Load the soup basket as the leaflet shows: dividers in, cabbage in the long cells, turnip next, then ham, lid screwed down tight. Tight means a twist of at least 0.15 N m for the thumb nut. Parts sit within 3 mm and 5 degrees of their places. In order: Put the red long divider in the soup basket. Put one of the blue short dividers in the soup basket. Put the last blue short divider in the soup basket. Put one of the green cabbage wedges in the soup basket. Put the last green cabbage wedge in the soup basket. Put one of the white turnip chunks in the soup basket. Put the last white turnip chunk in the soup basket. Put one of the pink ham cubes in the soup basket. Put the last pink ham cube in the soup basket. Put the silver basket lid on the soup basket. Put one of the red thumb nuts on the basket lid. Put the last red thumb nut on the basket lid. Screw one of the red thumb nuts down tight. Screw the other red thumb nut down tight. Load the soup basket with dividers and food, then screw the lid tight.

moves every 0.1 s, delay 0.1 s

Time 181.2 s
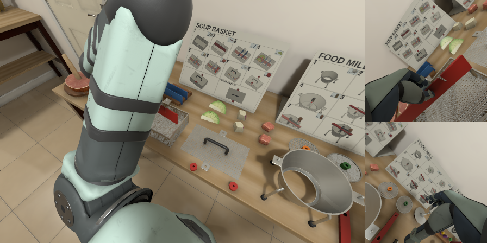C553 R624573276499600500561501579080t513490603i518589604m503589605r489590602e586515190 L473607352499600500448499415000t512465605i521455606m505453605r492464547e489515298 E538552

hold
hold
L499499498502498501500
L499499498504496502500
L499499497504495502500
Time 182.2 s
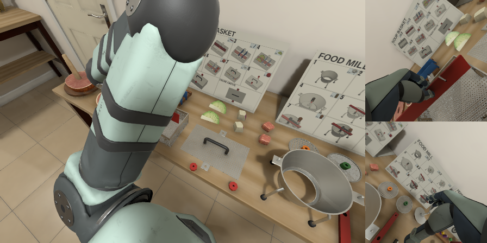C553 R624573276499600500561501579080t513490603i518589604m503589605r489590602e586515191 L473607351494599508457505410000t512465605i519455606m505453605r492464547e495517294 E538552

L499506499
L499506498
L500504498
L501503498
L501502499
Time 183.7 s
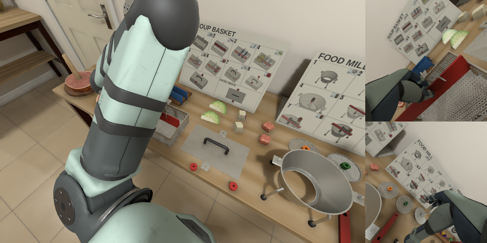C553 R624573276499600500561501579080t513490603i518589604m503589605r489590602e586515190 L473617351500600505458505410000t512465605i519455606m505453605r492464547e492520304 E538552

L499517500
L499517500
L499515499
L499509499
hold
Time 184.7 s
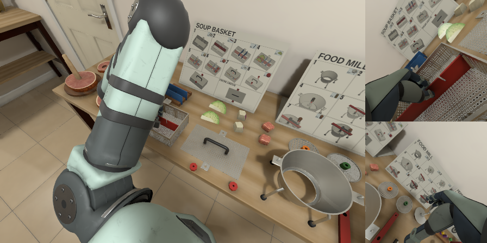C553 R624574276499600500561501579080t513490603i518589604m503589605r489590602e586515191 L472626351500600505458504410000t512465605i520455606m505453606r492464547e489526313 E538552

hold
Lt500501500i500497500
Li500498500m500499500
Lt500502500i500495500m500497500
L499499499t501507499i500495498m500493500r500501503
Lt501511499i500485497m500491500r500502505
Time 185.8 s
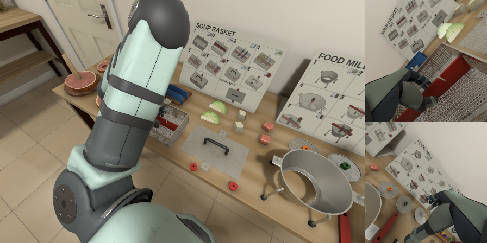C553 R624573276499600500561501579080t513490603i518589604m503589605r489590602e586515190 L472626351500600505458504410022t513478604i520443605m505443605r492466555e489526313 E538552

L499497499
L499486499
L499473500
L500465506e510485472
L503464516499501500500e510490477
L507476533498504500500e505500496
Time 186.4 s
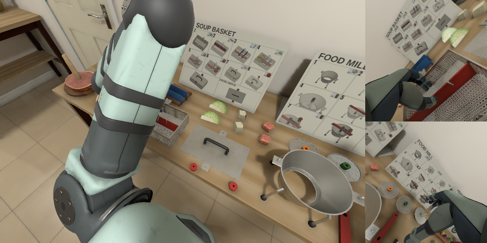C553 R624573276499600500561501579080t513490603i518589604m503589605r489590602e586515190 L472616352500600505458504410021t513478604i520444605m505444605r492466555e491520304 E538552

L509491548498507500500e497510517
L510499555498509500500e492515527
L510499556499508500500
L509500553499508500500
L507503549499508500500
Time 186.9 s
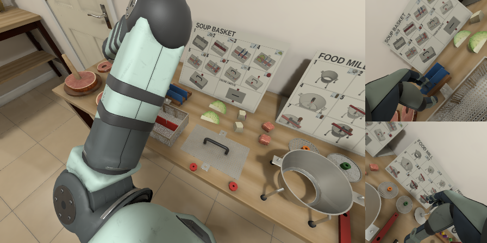C553 R624574276499600500561501579080t513490603i518589604m503589605r489590602e586515190 L477610376500600501447501415021t513478604i520444605m505444605r492466555e489524311 E538552

L504512535500505500500
L502520520
L501515508
hold
hold
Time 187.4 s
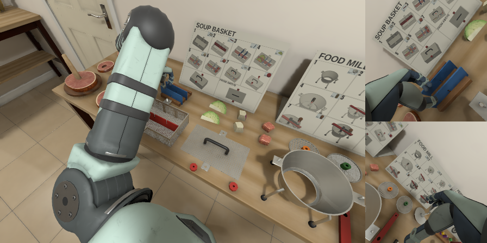C553 R624573276499600500561501579080t513490603i518589604m503589605r489590602e586515190 L480617393500600499441499419021t513478604i520444605m505444605r492466555e482533322 E538552

hold
hold
L499500499
hold
hold
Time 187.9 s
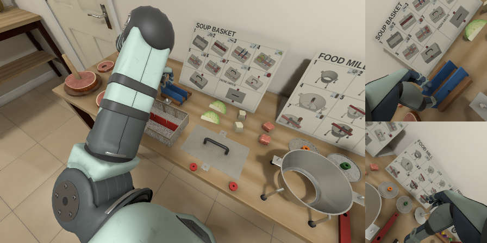C553 R624573276499600500561501579080t513490603i518589604m503589605r489590602e586515190 L480617393500600500441500419021t513478604i520444605m505444605r492466555e483533323 E538552

L499508499500501500500
L499516499
L499520499500501500500
L499518500
L500510500
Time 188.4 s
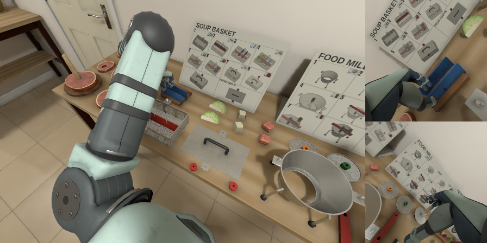C553 R624573276499600500561501579080t513490603i518589604m503589605r489590602e586515190 L480622393500600500440500420021t513478604i520444605m505444605r492466555e482536325 E538552

L500503499
hold
hold
hold
L500499499
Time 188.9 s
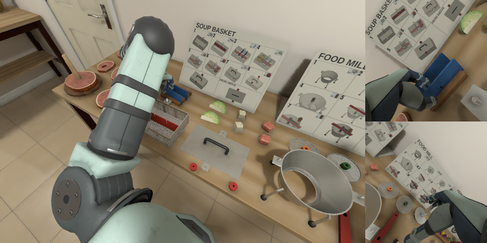C553 R624573276499600500561501579080t513490603i518589604m503589605r489590602e586515190 L480625393500600500440500420021t513478604i520444605m505444605r492466555e482538326 E538552

hold
L501498499
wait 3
Lt500497500i500503500m500504500
Lt500495500i500505500m500505500
Li500505500m500506500
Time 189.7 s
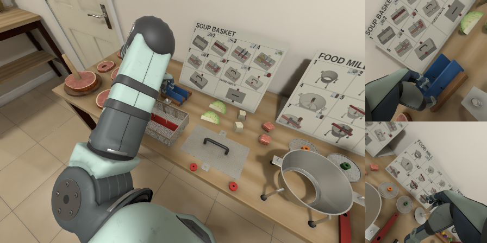C553 R624573276499600500561501579080t513490603i518589604m503589605r489590602e586515190 L480625393500600500440500420018t513476604i520445605m505446606r492466555e482538326 E538552

Lt500496500i500505500m500506500
Lt500496500i500505500m500506500
Lt500496500i500505500m500506500
Lt500496500i500505500m500506500
Lt500495500i500506500
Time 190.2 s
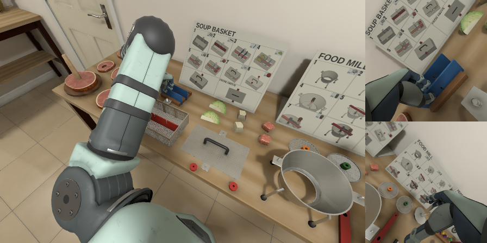C553 R624573276499600500561501579080t513490603i518589604m503589605r489590602e586515190 L480625393500600500440500420003t513470605i520453606m505455606r492466555e482538326 E538552

Lt500499500i500503500m500502499
Lt500495498i499502499m500503498
Lt501491497i499503498m499505497r500500498
Lt501487495i499502498m499505497
L499493499i500502498r500500498
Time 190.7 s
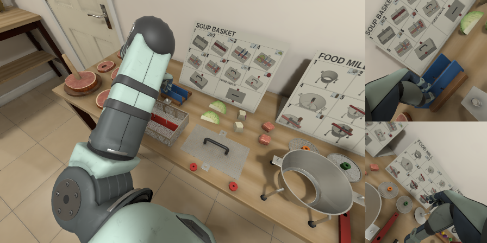C553 R624573276499600500561501579080t513490603i518589604m503589605r489590602e586515190 L480625393500600500440500420000t513469605i519458605m505457605r492466554e482538326 E538552

L499482498t501486495i499504498m500507497r500500498
L500470498t501487496r500500498
L500461499r500500498
L499458497500502500500e498483488
L497460491499504500500i500502498r500500498
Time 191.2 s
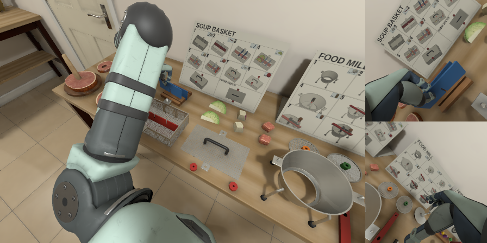C553 R623573276499600500561501579080t513490603i518589604m503589605r489590602e586515190 L480612393500600500439500420000t512469605i519459605m506458605r492466551e482532322 E538552

L495470487499511500500
L495484485499520499500
L494494483499526498500t502486495m498506497r500499498e471499508
L494499481499528498500e464497506
L494500479499529499500e461496503
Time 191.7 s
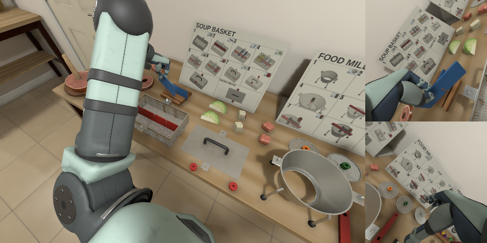C553 R624573276499600500561501579080t513490603i518589604m503589605r489590602e586515190 L478601385500600499418500443000t512469605i520459605m506458605r492465549e474526320 E538552

L494499477499529499500e461497502
L493498477499528499500i499502499r500499499e463500501
L494499477498528499500e468503502
L494499477498528499500e473505503
L494498478499528499500e477506503
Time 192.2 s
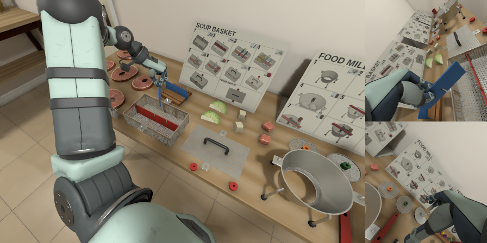C553 R624573276499600500561501579080t513490603i518589604m503589605r489590602e586516190 L475601374501600496400501493000t512469605i519459605m505458605r492464547e455525320 E538552

L495499478499528499500e479508503
L496500480499528499500e481510504
L496501482498526499500e484510505
L496502485498523499500e488510504
L497507487499516499500
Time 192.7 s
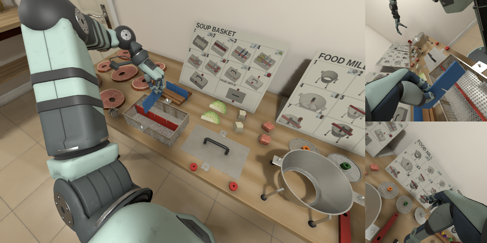C553 R624573276500600500561501579080t513490603i518589604m503589605r489590602e586516190 L473602363500600494409503542000t512469605i519459605m505458605r492464547e444528322 E538552

L497516488500508500500
L498516491
L499508495
hold
hold
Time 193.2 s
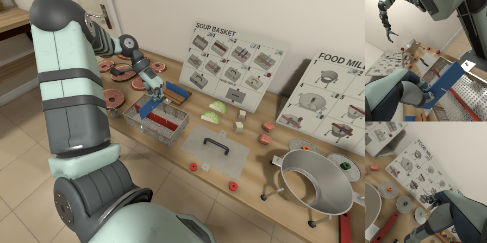C553 R624573276499600500561501579080t513490603i518589604m503589605r489590602e586515190 L472607359500600493415504552000t512469605i519459605m505458605r492464547e446530323 E538552

hold
hold
hold
L501499496503499499500
L501498494506499498500
L501497492508499497500
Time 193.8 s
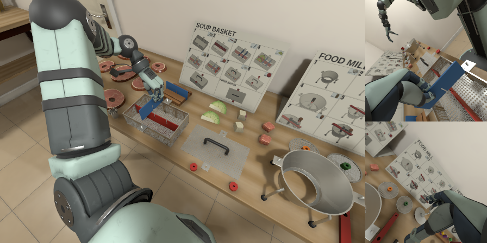C553 R624573276499600500561501579080t513490603i518589604m503589605r489590602e586515190 L472607359501600496414503552000t512469605i519458605m505458605r492464547e447528322 E538552

L501497492509499497500
L500497493507499498500
L500498494505499498500t501485495i500501499
L500502496503499499500
L500505498
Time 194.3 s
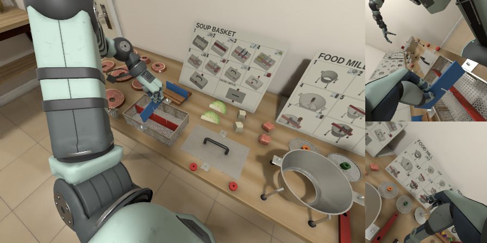C553 R624573276499600500561501579080t513490603i518589604m503589605r489590602e586515190 L472606356505599508414500550000t512469605i519458605m505458606r492464547e453522318 E538552

L499506498501500500500
L499505498
L499503498500500500500
L498502498
L499501498
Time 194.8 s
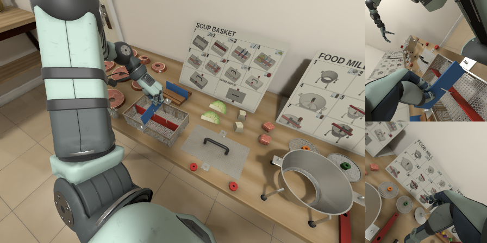C553 R624573276499600500561501579080t513490603i518589604m503589605r489590602e586515190 L472609356505599509413500550000t512469605i520458605m505458606r492464547e455522318 E538552

hold
hold
hold
L499498500
L499498501499501500500
hold
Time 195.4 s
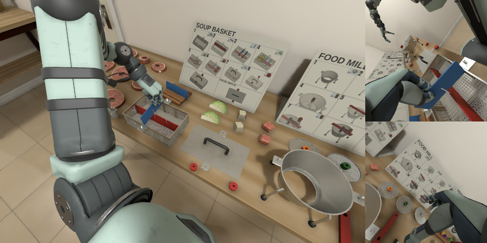C553 R624573276499600500561501579080t513490603i518589604m503589605r489590602e586515190 L472609356505599509413500550000t512469605i520458605m505458606r492464547e455522318 E538552

L499500499
L499501498
L499502497499500500500
L499503498
L499504500498500501500
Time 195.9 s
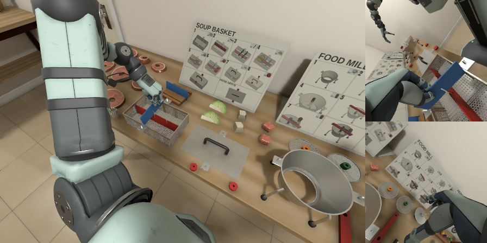C553 R624573276499600500561501579080t513490603i518589604m503589605r489590602e586515190 L472610356505600507414501551000t512469605i520458605m505458606r492464547e454523319 E538552

L500505500497500502500
L501506500497500502500
L501507501497500502500
L500507501496500502500
L499505500
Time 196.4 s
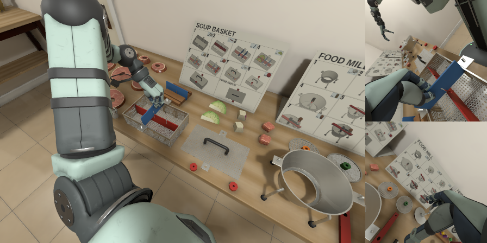C553 R624573276499600500561501579080t513490603i518589604m503589605r489590602e586515190 L472613357502600502414501551000t512469605i520458605m505458606r492464547e454526322 E538552

hold
L500499498
hold
L500500498500500501500
L500507499499500501500
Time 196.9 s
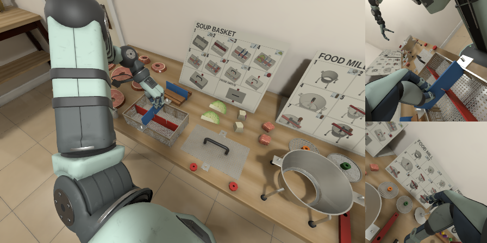C553 R624573276499600500561501579080t513490603i518589604m503589605r489590602e586515190 L472614357501600500414501551000t512469605i520458605m505458606r492464547e453528323 E538552

L500514500498500501500t503485494
L500517500
L500517499
L501516499
L500514499
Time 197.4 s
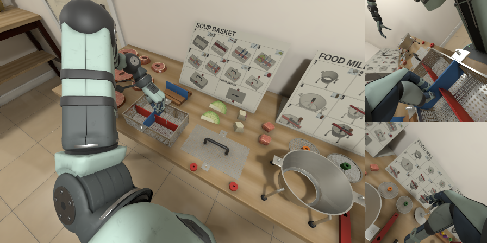C553 R624573276499600500561501579080t513490603i518589604m503589605r489590602e586515190 L472622357500600498414501551000t513468604i520457606m505458606r492464547e455532326 E538552

L500508499
hold
L500499498
hold
Lt501489496i500502499m500505497
Lt500496499i500501500m500502499
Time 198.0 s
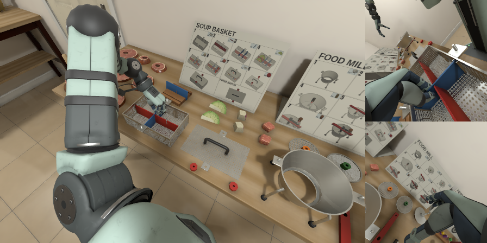C553 R624573276499600500561501579080t513490603i518589604m503589605r489590602e586515190 L472625357500600498414501551000t513468604i520458606m505458606r492464547e456534328 E538552

L501499499t500501500i500499500m500499500
hold
Li500498501m500499500
Lt500500499i500497501m500499500
Lt500502500i500495501m500497500
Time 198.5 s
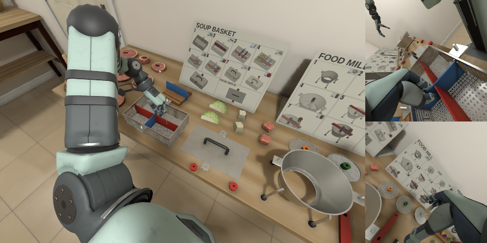C553 R624573276499600500561501579080t513490603i518589604m503589605r489590602e586515190 L473625357500600498414501551002t513471605i520457606m505456606r492464547e456534328 E538552

Lt500506500i499491500m500492500r500501502
Lt500509500i500490500m500489500r500502505
Lt500507500i500491499m500491500r500502505
Lt500503500i501494499r500501505
Lt500499500r500500504
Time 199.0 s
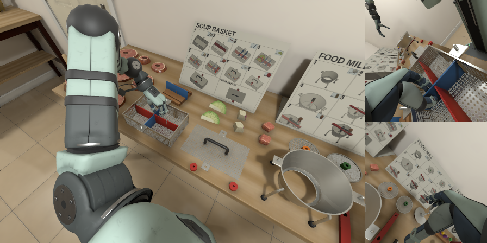C553 R624573276499600500561501579080t513490603i518589604m503589605r489590602e586515190 L472625357500600498414501551021t512479605i519446606m505445606r492466552e456534328 E538552

hold
hold
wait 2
L499497499
L499486499
L500473500
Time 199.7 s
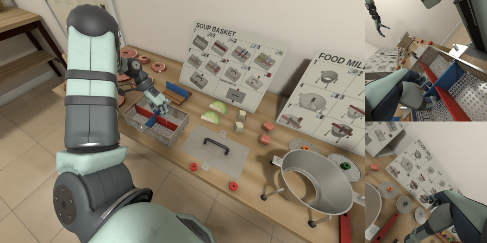C553 R624573276499600500561501579080t513490603i518589604m503589605r489590602e586515190 L472625357500600498414501551021t512478605i520444605m505444606r492466555e456534328 E538552

L502465505
L503465511500497500500
L504477514500487501500
L505490516500477501500
L508497520500472500500
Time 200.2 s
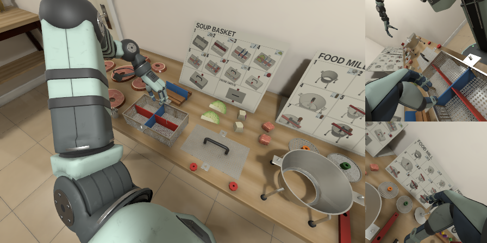C553 R624573276499600500561501579080t513490603i518589604m503589605r489590602e586515190 L474610362500600499410500544021t512478605i520444605m505444606r492466555e451528323 E538552

L509498524501471500500
L509498526501472500500
L509498527501472500500
L509499527501471500500
L509500527501471500500
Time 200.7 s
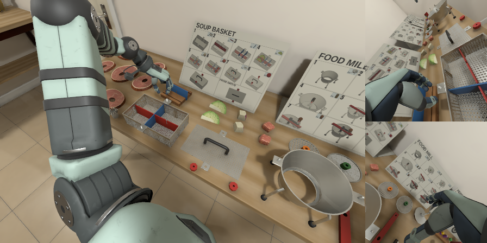C553 R624573276499600500561501579080t513490603i518589604m503589605r489590602e586515190 L478609375500600498400500493021t512478605i520444605m505444606r492466555e451526321 E538552

L510499527501472500500
L510499527501472501500
L509499526501472501500
L508500523501472500500
L507501519501474500500
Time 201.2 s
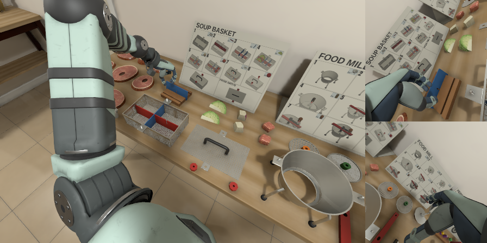C553 R624573276499600500561501579080t513490603i518589604m503589605r489590602e586515190 L483610390500600499418499443021t512478605i520444605m505444606r492466555e457525321 E538552

L506504516501477500500
L505513514501485500500
L504520512
L501515508
L500505502
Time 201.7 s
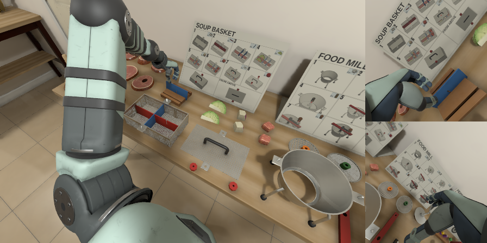C553 R624573276499600500561501579080t513490603i518589604m503589605r489590602e586515190 L486615400500600500441500419021t512478605i520444605m505444606r492466555e464528323 E538552

hold
hold
hold
hold
L499500500
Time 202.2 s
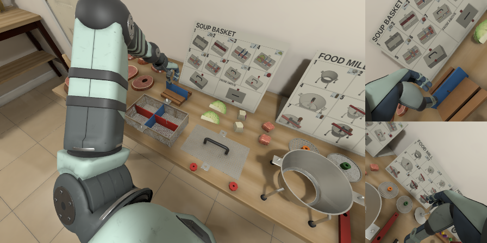C553 R624573276499600500561501579080t513490603i518589604m503589605r489590602e586515190 L486616400500600500441500419021t512478605i520444605m505444606r492466555e464529324 E538552

hold
L499501499
L500508501500501500500
L501516503
L501519502
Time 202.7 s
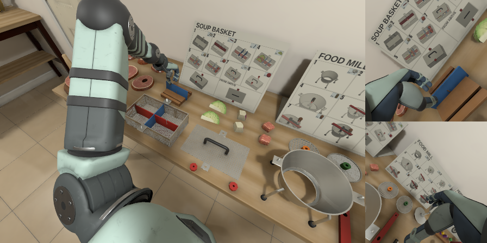C553 R624573276499600500561501579080t513490603i518589604m503589605r489590602e586515190 L486618401500600500440500420021t512478605i520444605m505444606r492466555e464530325 E538552

L500518500
L500511499
hold
hold
hold
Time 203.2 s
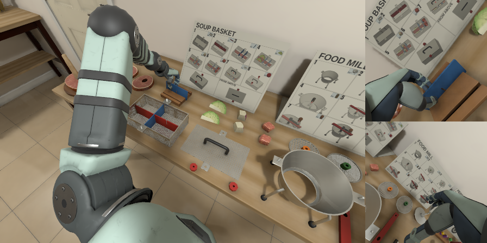C553 R624573276499600500561501579080t513490603i518589604m503589605r489590602e586515190 L486625402500600500440500420021t512478605i520444605m505444606r492466555e465534328 E538552

Lt500497500i500502500m500503500
Lt500494500i500505500m500506500
Li500505500m500506500
Lt500495500i500506500m500506500
Lt500495500i500506500m500506500
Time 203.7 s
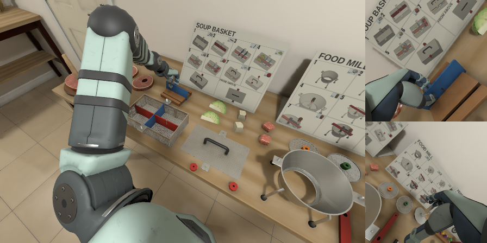C553 R624573276499600500561501579080t513490603i518589604m503589605r489590602e586515190 L486625402500600500440500420011t513473605i520448606m505450606r492466555e465534328 E538552

Lt500495500i500506500m500506500
Lt500495500i500506500m500506499
Lt500498499i500502499m500502499
Lt501494498i499502499m500502498r500500499
Lt501490496i499503498m499504497r500500497
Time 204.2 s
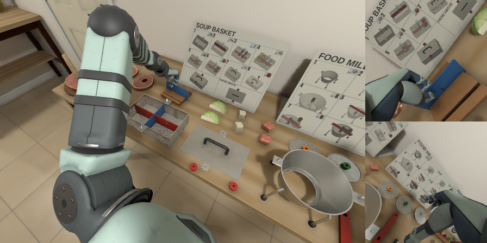C553 R624573276499600500561501579080t513490603i518589604m503589605r489590602e586515190 L486625402500600500440500420001t512469605i520456605m505456606r492466555e465534328 E538552

Lt501488496i499504498m499505497
Lm500506497r500500498
L500497499r500500498
L500488498r500500498
L500476498r500500498
